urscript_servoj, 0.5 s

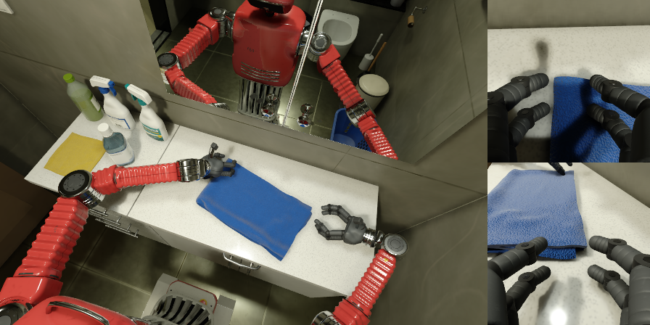R joints 63 50 -21 47 -65 100 -173, 619 -433 42, 24 89 -38, 97 -26 0, 43, tips 18 -30 147, 18 29 147, -18 29 147, -18 -29 146. L joints 93 20 -84 85 -127 59 -27, 720 -25 33, 65 -32 -69, -26 -95 20, 42, tips 18 29 146, 18 -29 146, -18 -29 146, -18 29 146. Torso joints 313. Camera 257 -206 922, 48 11 -87, 32 -95 5
servoj([1.0969, 0.8681, -0.3595, 0.8128, -1.1413, 1.7427, -3.0111]) # right
rq_move(168) # right
set_thumb([0.018, -0.030, 0.147]) # right
set_index([0.018, 0.029, 0.147]) # right
set_middle([-0.018, 0.029, 0.147]) # right
set_ring([-0.018, -0.029, 0.146]) # right
servoj([1.6227, 0.3440, -1.4672, 1.4856, -2.2241, 1.0240, -0.4758]) # left
rq_move(169) # left
set_thumb([0.018, 0.029, 0.146]) # left
set_index([0.018, -0.029, 0.146]) # left
set_middle([-0.018, -0.029, 0.146]) # left
set_ring([-0.018, 0.029, 0.146]) # left
set_torso([0.313])

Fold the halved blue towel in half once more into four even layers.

rq_move(167) # right
set_index([0.018, 0.030, 0.147]) # right
set_middle([-0.018, 0.030, 0.147]) # right
set_ring([-0.018, -0.030, 0.146]) # right
servoj([1.6089, 0.3477, -1.4532, 1.4879, -2.2190, 1.0014, -0.4623]) # left
rq_move(219) # left
set_thumb([0.018, 0.017, 0.143]) # left
set_index([0.018, -0.012, 0.142]) # left
set_middle([-0.018, -0.012, 0.142]) # left
set_ring([-0.018, 0.011, 0.142]) # left
